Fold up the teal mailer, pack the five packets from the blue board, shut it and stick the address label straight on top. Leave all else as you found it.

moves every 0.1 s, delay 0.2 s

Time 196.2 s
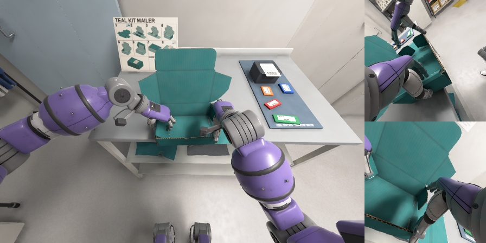C554 R533604325502598521506479598096t517469614i521613621m504615624r487614620e568601238 L479612323494600506401494489034t515477624i524428625m506427625r490459564e402562273 E500554

R500506500t500499499 Lt500499500i500501500m500501500r500500497
R500504499
R500504498t500499499 Lt499500500i501500500
R500503498t496500500m500499501 Lm499500500r500500501
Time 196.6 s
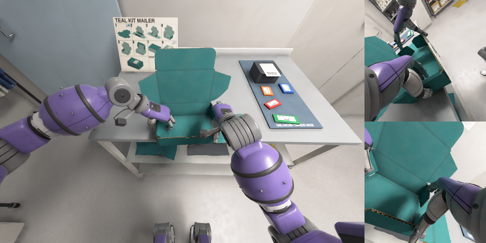C554 R533606325502598521506479598096t517468613i521613621m504616624r487614620e568601237 L479612323494600506401494489033t515476624i523429625m507428625r490459561e402562273 E500554

R500502497t491502500 Lt500501500r500500502
R500501497t489503500m500499500
R500501498t496501500 Lr500500502
Rt504499500 Lm501499500
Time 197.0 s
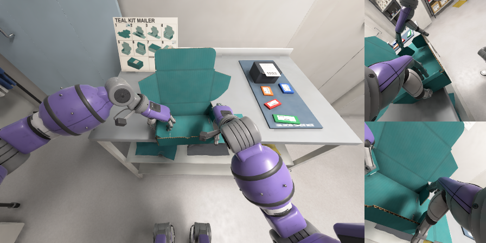C554 R533607323502598521506478597096t508470613i521613621m504615624r487614620e568601235 L479612323494600506401494489035t515478624i524428625m506428625r490459562e402562273 E500554

Rt507499500
Rt505499500 Lr500500501
hold
hold
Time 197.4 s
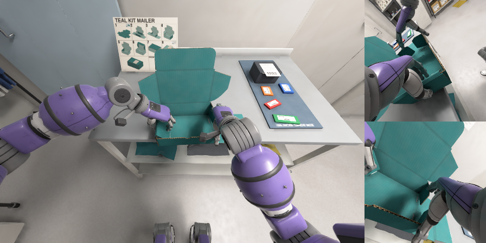C554 R533607323502598521506478597096t514469614i521613621m504614624r487614620e569601235 L479612323494600506401494489035t515478624i524428625m507427625r490459564e402562273 E500554

Lr500500501
R499499499
hold
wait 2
R500499503499500501500
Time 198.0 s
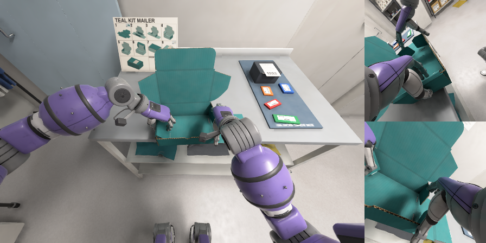C554 R532607323502598522506478597096t514469614i521613621m504614624r487614620e568601235 L479612323494600506401494489035t515478624i524428625m507427625r490459565e402562273 E500554

R499498506498499501500
R499497507498499500500t498500500
R499497507498500500500t493501500
R499498506498500500500t492501499
